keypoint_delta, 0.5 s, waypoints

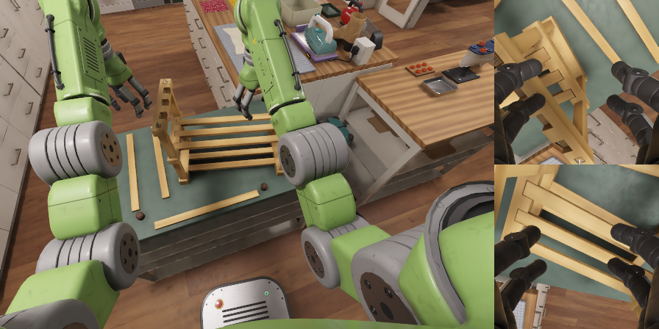R 30 452 500, 4 100 1, -82 4 -57, 62, tips 18 -39 147, 18 39 147, -18 39 147, -18 -39 146. L -334 437 487, 3 100 -1, -92 3 40, 62, tips 18 39 147, 18 -39 147, -18 -39 147, -18 39 147. Base. Camera 800, 0 84 55, 100 0 0

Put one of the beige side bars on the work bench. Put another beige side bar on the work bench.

R599484575511502468475498532t500500500i500500500m500500500r500500500 L566498547484497467506501538t500499500i500500500m500499500r500500500 B500500500
